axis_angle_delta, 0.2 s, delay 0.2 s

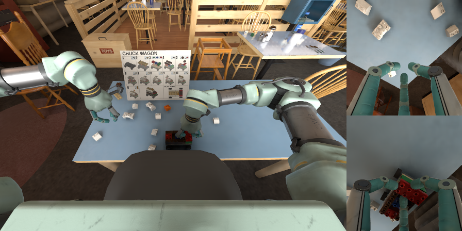R 387 -72 776, 7 2 -100, -100 -4 -7, 31, tips 0 -23 130, 21 11 130, -21 10 131. L 418 284 863, -1 -1 -100, -34 -94 2, 21, tips 0 18 146, 16 -9 146, -16 -10 147. Base. Head 0 52. Camera 100 1 1285, 62 0 -79, 0 -100 0

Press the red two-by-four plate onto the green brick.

right position: -0.2 0.0 0.1; rotation: -0.56 0.83 -0.04 0.5; gripper: 1.6; thumb: 0.0 0.0 0.1; index: -0.5 0.0 0.0; middle: 0.5 0.1 -0.1
left position: 0.0 0.0 0.0; thumb: 0.0 0.0 0.0; index: 0.0 0.0 0.0; middle: -0.1 -0.1 0.0
base: 0.0 0.0 0.0
head: 0.1 0.0
